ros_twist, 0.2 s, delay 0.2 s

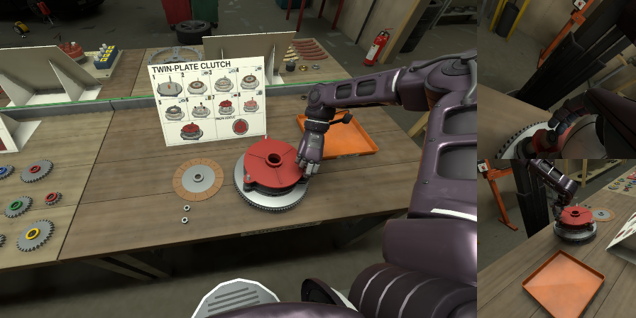R 402 -297 975, 1 0 -100, -89 46 0, 29, tips 13 18 105, 20 60 106, 6 60 105, -8 34 55, -17 33 50. Base. Head -13 52. Camera 124 -20 1447, 60 -14 -79, -23 -97 0

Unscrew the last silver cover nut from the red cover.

twist: {linear: {x: -0.004, y: -0.001, z: 0.001}, angular: {x: 0.00, y: 0.01, z: -1.79}}
gripper: {position: 0.029}
thumb: {thumb_x: 0.000, thumb_y: 0.000, thumb_z: 0.000}
index: {index_x: 0.000, index_y: 0.000, index_z: 0.000}
middle: {middle_x: 0.000, middle_y: 0.000, middle_z: 0.000}
ring: {ring_x: 0.000, ring_y: 0.000, ring_z: 0.000}
little: {little_x: 0.000, little_y: 0.000, little_z: 0.000}
cmd_vel: {linear: {x: 0.000, y: 0.000}, angular: {z: 0.00}}
head: {pan: 0.00, tilt: 0.00}
